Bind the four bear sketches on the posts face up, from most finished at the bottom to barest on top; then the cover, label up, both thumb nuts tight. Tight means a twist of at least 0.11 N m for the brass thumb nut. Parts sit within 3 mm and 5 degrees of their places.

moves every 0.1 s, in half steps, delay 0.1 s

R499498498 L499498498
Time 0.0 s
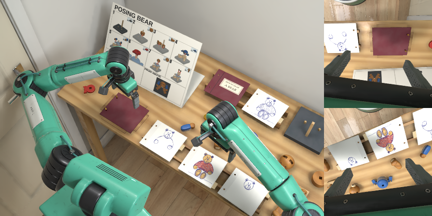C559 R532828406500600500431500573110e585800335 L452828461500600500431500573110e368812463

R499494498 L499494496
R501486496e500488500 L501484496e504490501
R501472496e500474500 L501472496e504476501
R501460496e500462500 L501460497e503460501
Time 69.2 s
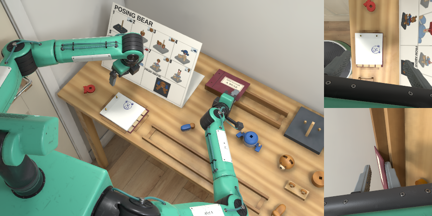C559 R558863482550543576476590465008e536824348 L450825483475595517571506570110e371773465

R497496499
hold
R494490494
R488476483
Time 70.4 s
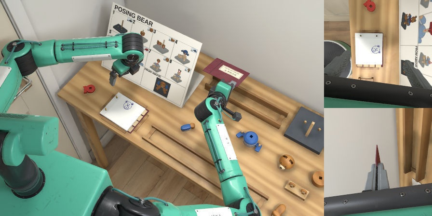C559 R552828476551540576478592467002e546816344 L450825483475595517571506570110e371773465

R490382497
R490384497503500497500
R490384495503500497500
R487386492503500497500
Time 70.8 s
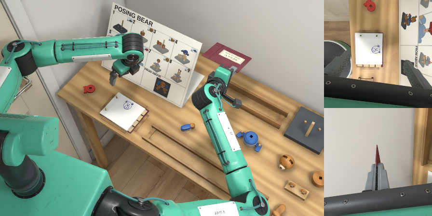C559 R550804475552537577480593469002e550808348 L450825483475595517571506570110e371773465

R473396478505500496500
R453414457505502496500
R433442439505502496500
R421470429505500496500
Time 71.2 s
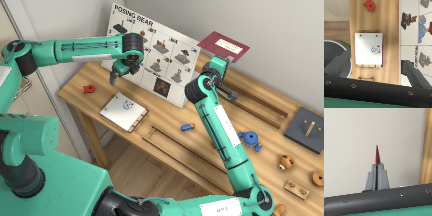C559 R542787468554534577482594471002e552805349 L450825483475595517571506570110e371773465

R410492433505500496500
R401498444505502496500e479524512
R390498461504502494500
R384498474504502494500
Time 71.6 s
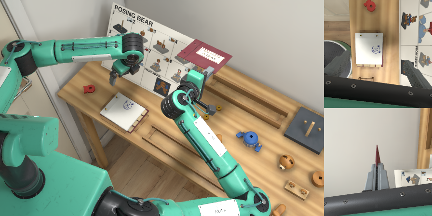C559 R523786456555529578485596475002e548809351 L450825483475595517571506570110e371773465

R382496485506500494500
R385494495506500494500
R387494498506502494500
R387494498506502494500
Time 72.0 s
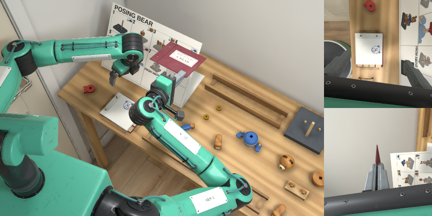C559 R499785455557524579489597478002e535815365 L450825483475595517571506570110e371773465

R386496501508500493500e426514571
R374496509509494495500e412524562
R363496515510488498500e380552543
R357498522513486500500e355570523
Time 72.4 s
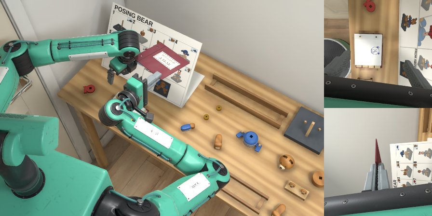C559 R481785454563519576495598480003e523818376 L448826485479597514571506571110e368773465

R375506513511492496500e355572499
R385516505509494495500e360566478
R396538506505490496500e376568451
R418562504503486497500e417560434
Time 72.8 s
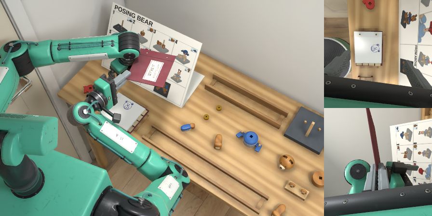C559 R455788457563511577498599488002e486835376 L449825484479597516572504570110e368773465

R449582499503490497500
R474590499503492497500
R489596500
R493606498
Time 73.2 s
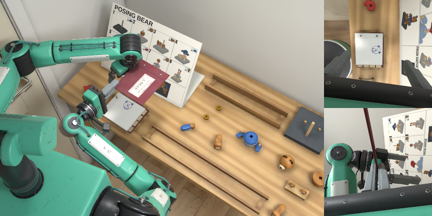C559 R448803458562503578503600494007e482841366 L449827483476595517572506569110e370774465

R492610496492494503500
R494614494e514516461
R499614496491496503500
R504610501
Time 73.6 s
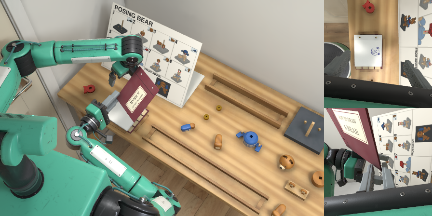C559 R447824457561502579505600494002e485845358 L450825483475595518572505570110e371773465

R500596500
R497590497
R498590494500500500500e498506488
R501590496501500497500
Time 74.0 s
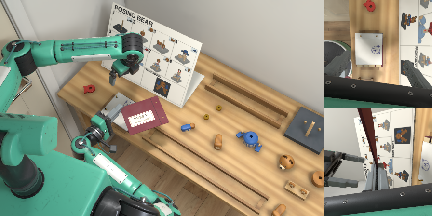C559 R447844457561504579503600493002e484847354 L450825483475595517571506570110e371773465

R501584497
R501576497
R499564496500500500500
R499552498
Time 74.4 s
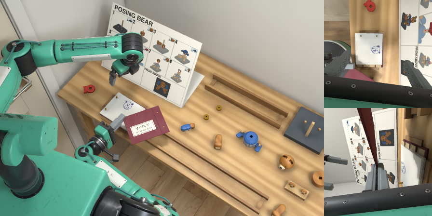C559 R447860457561503579504600493002e482848352 L450825483475595517571506570110e371773465

R497542499
R498538501
R499528498
hold
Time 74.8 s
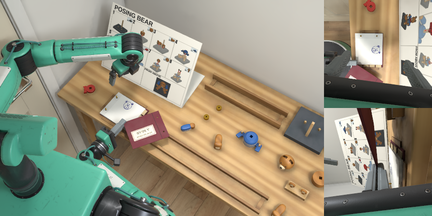C559 R447868458561503579504600493002e480848352 L450825483475595517571506570110e371773465

hold
R499498498502500499500
hold
hold
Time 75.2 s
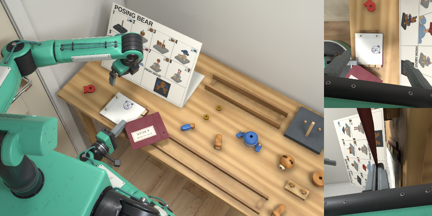C559 R447869457561502580504600494002e480848352 L450825483475595517571506570110e371773465

R508480493499498498500 L505502492493494498460e511492500
R517464488499496498500 L510506486486488497460e515486501
R524452483502494499500 L516508479480480497460e518496498
R529446479503492501500e557494486 L519510476475476496463
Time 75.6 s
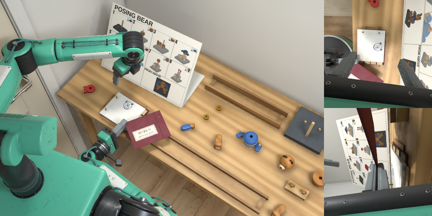C559 R449863456559502581505600494002e485848349 L451826481476597506566512574069e373771465

R537444474503486501500 L520512474471474496500
R544446469500478500500 L523512475470474494500
R548460463500470500500 L523512475472474493500
R548472462503464501500 L523510477472476493500
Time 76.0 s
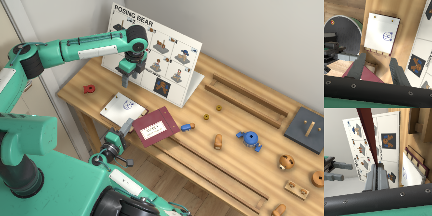C559 R458853450546503589505600494002e504845342 L456829477480596482552526582050e377776463

R547482460503462501500 L523510475473476495500
R547484460501462502500e620444455 L523510475473474495500
R547486460501462502500e618434455 L523508477472474493500
R549486459501462502500e610426452 L523508477470474494500
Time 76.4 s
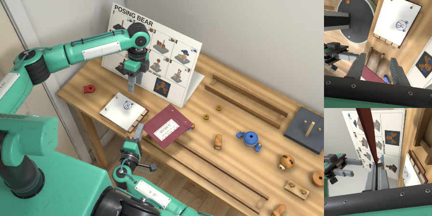C559 R468850441520503598504600496002e529834331 L461832472489591460538541583050e380782461

R548484457503462501500e603418450 L523508477470474494500
R548484455501460502500 L523508477473474495500
R546486458501460502500 L522508477473474495500
R547486460501462504500 L521508475472474493500
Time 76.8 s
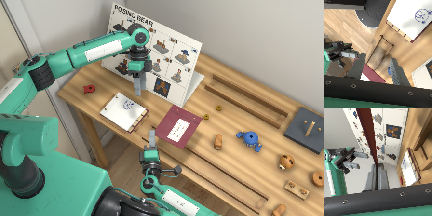C559 R478847432492502600503600498002e549816319 L467833467502581441524557579050e382788458

R547486460503462503500 L520508478470474494500
R546486458503462501500 L520506480470474494500
R546490456501462502500 L522506479472474493500
R545488454501462502500 L523506481472474493500
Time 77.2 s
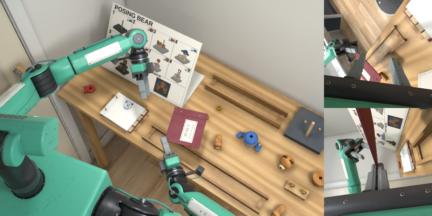C559 R488845424465501594501600500002e559799310 L472835463517566427513572568050e382795455

R544488457501462502500 L523506481472476493500
R540486462501466502500 L524506483471476496500
R530488470501474502500 L524504483471474496500
R520492478501482502500 L524504485472474493500
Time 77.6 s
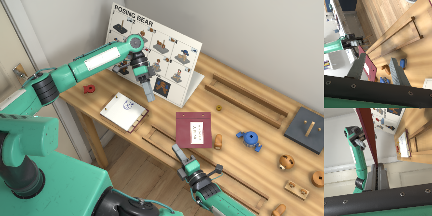C559 R497843416445500583500600500002e565784308 L477837460533549419504584553050e382802451

R509494488500490500500 L522506484472474493500
R501496496 L522504484472474493500
L522504484471474496500
L522504486471474496500
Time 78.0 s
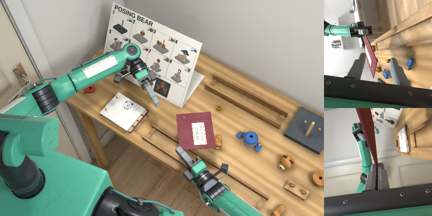C559 R498843414441501581500600499002e566782308 L482838457550531419499593536050e380811446

L525504487472474493500
L525504487472474493500
L524506483472474493500
L525510480472474493500
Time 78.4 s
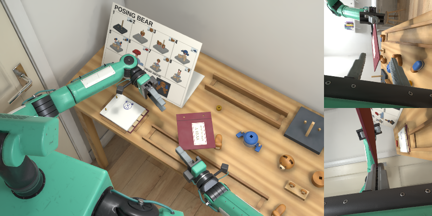C559 R498843414441500581500600499002e566782308 L488840454565513425498599515050e378820439

R497498499502500499500 L523512481475476494500
L520508484480480497500
R497498499 L510504492487488498500
hold
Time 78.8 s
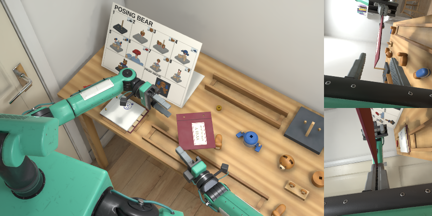C559 R498843414441500581500600500002e566782308 L492842451575501434499600500050e377827433

hold
hold
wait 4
L507498491502500499476
L517498483
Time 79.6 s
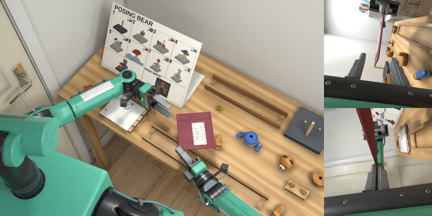C559 R498843414441500581500600500002e566783308 L492842451575500434500600500050e377827433

L525500476
L525500476
L527500475
L525498476499500498500
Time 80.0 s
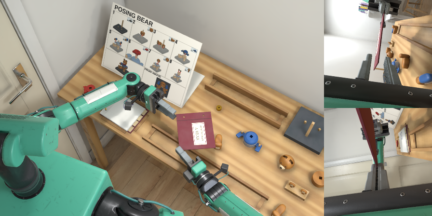C559 R498843414441500581500600500002e566782308 L498842447575500434500600501026e381827430

L524498479
L521498482
L513498489
hold
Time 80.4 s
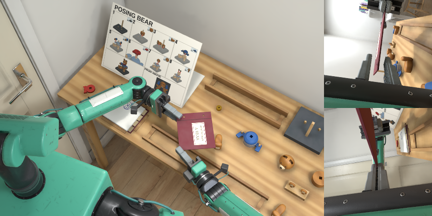C559 R498843414441500581500600500002e566783308 L503842443575500434501600500026e385827429

hold
hold
L497498497500500500474
L497498497
hold
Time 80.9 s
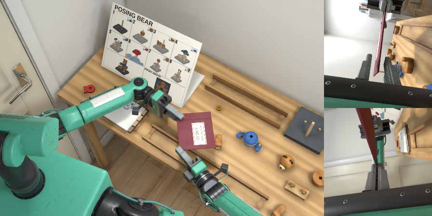C559 R498843414441500581500600500002e566783308 L504842443575500434501600500026e385827428

hold
hold
hold
R497498499500500500528
hold
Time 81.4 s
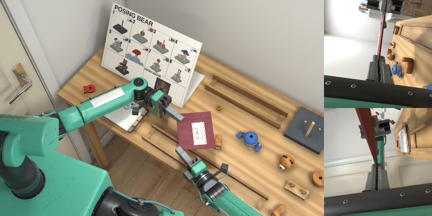C559 R498843414441500581500600500002e566783308 L504842443575500434500600500002e385827428

hold
hold
hold
hold
R498496501500504500500 Le500494506
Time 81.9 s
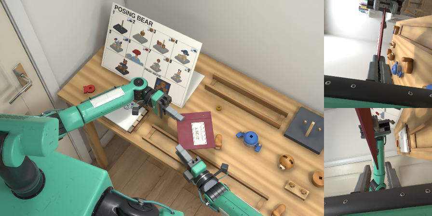C559 R498843414441500581500600500030e566783308 L504842443575500434500600500002e385827428

R501496502500510500500 L496498499500498500500
R501498504500516500500 L494498500500494500500
R502498506500520500500 L493498498500492500500
R502496506500522500500 L493498498500492500500
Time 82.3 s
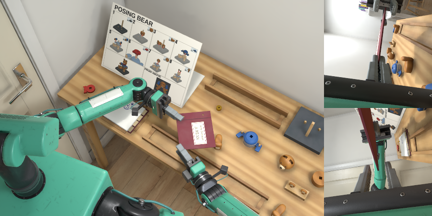C559 R499842415449500586500600500030e565784306 L503843443577500436500600500002e382828429

R505496507500524500500 L491498499499492498500
R505498507500528500500e492518496 L491498499499490498500
R506498506500530500500 L491498499500490500500
R507498508500532500500 L491496499500490500500
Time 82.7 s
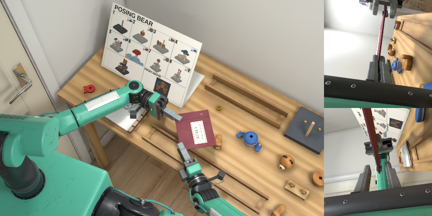C559 R501842417467500594500600500030e563788304 L502843443581500442500600500002e378831427

R509498507500534500500 L491496499500488500500
R509498507500534500500 L492498496499488498500
R509498507500536500500 L491498499499488498500
R509498507500536500500 L492498501500488500500
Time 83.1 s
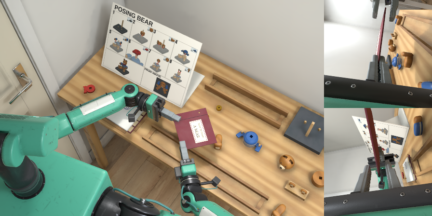C559 R503842419490500600499600500030e561794304 L501843442586500449500600500002e373834424

R509498507500538500500 L491498499500488500500
R509498507501538497500 L493498498500488500500
R508498505499538498500 L491498499500486500500
R510498505500538500500 L489496500499486498500
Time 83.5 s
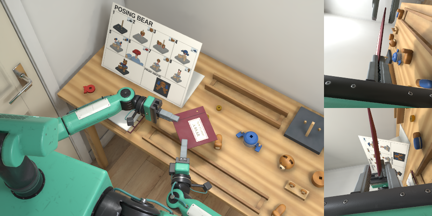C559 R506842420517500599500600500030e556804307 L500843443590500457500600500002e368837421

R508500504500538500500e472552527 L489496500499486498500
R508498504502538499500 L493498498499488498500
R508498504500538500500 L493498498502488499500
R507500502500536500500 L493498498500488500500
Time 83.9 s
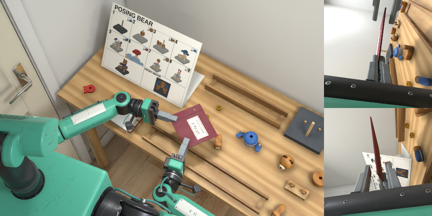C559 R508842421543500590500600500030e550815312 L498843443594500466500600500002e364840418

R505500502500536500500 L494496500500488500500
R505498502500534500500 L494496500499488498500
R504496501500532500500 L493498498499488498500
R504498499500530500500 L495498498500490500500
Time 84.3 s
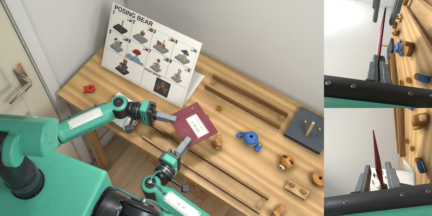C559 R510843422563500577500600499030e541824317 L497842443597500474501600500002e361841415

R504498499502530499500e463534533 L495498498500490500500
R503498501500528500500 L496498499500492500500
R503496501500524500500 L496500499502492499500
R500498500500520500500 L496498499502492499500
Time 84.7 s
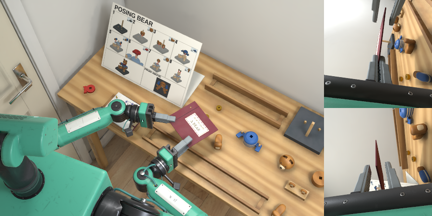C559 R511842422577500564500600500030e534831323 L497843443598500480500600501002e359842414

R499498498500518500500e466526512 L496498499500494500500
R499498496500514500500 L496498499499496498500
hold
hold
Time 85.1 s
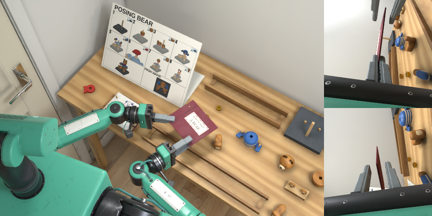C559 R511843422583501556500600500030e529835324 L496843443599499483501600500002e358843412

L499496498500500500500
hold
hold
R497498499500500500470
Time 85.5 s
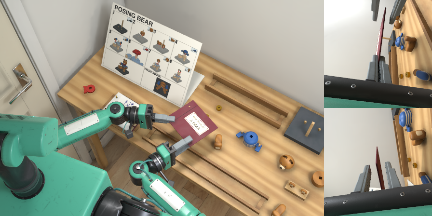C559 R511843422583501556500600500030e529835324 L497843443599499483501600500002e358843412

hold
hold
hold
hold
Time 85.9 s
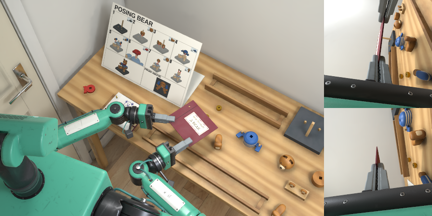C559 R511843422583500556500600500002e529835325 L497843443599500483500600500002e358843412

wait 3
L497498499500500500540
L497498499500500500540
L497498499502500499540
L499498498502500499540
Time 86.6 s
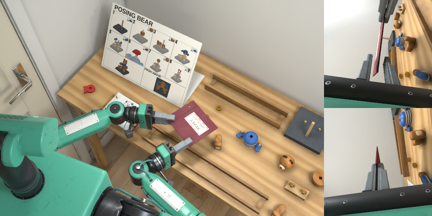C559 R511843422583501556499600499002e529835325 L497843443599500483500600500042e358843412

L499498498500500500540e500496506
L497498499500500500540
L497498499500500500526
hold
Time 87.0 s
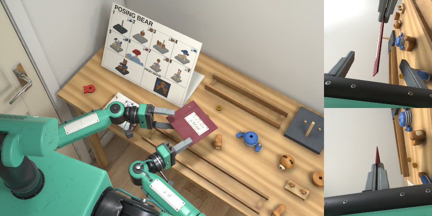C559 R511843422583501556499600499002e529834324 L497843443599500483500600501110e358843413

L491496499
L475496502
L460494512504500501500
L449488525515500499500
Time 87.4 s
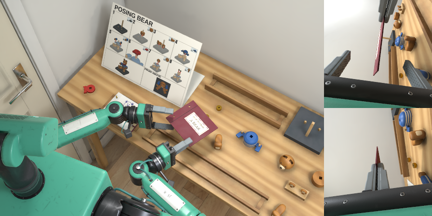C559 R511843422583501556499600499002e529834324 L494842444599500483500600501110e354843413

L458480549532502501500
L478476574554504502500
R500498500 L502468593572510504500e525454576
L521464599584514508500
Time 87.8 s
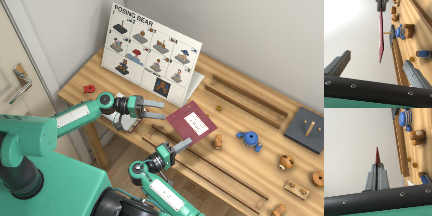C559 R511842422583501556500600499002e529834325 L487839456598505482500596529110e353837423

L531462591588520513500
L535468573585526516500
L528478549576532522500
L520488525567536527500
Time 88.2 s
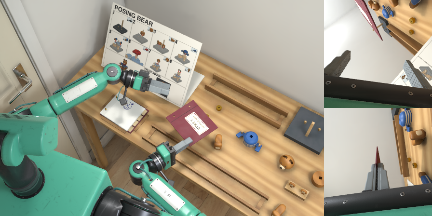C559 R511843422583501556499600499002e529834325 L494832473593527476503562579110e364822440

L506502506556538533500
L494512489547538536500
L479520482541538538500e522432543
L465522479538538540500
